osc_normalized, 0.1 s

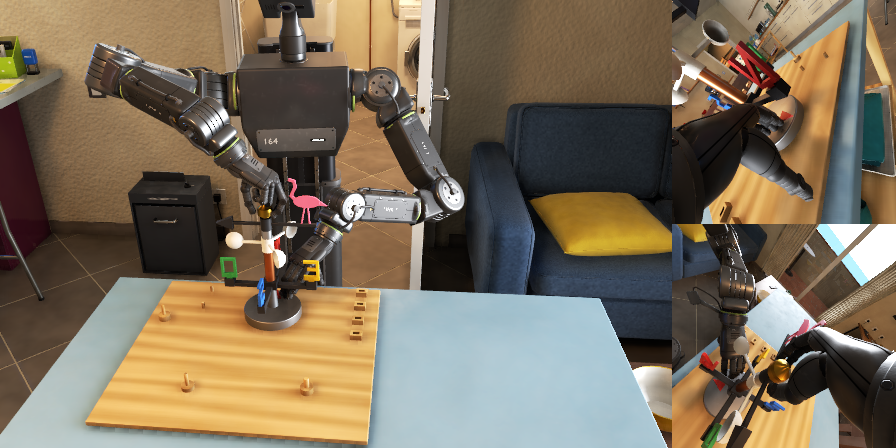R 513 -53 259, 0 -3 -100, 15 99 -3, 30, tips 13 19 104, 20 62 105, 5 61 105, -8 34 51, -18 34 46. L 450 12 38, 15 -7 -99, -60 79 -15, 81, tips 13 10 103, 18 -89 104, 3 -90 105, -11 -90 102, -24 -88 86. Base. Camera 1603 70 797, -88 1 -47, 3 100 -2

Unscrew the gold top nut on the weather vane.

[-0.004, 0.008, 0.003, 0.007, 0.011, -0.264, 0.24, 0.000, 0.000, 0.000, 0.000, 0.000, 0.000, 0.000, 0.000, 0.000, 0.000, 0.000, 0.000, 0.000, 0.000, 0.000, 0.000, 0.000, 0.000, 0.000, 0.000, 0.000, -1.00, 0.000, 0.000, 0.000, 0.000, 0.000, 0.000, 0.000, 0.000, 0.000, 0.000, 0.000, 0.000, 0.000, 0.000, 0.000, 0.000, 0.000, 0.000]
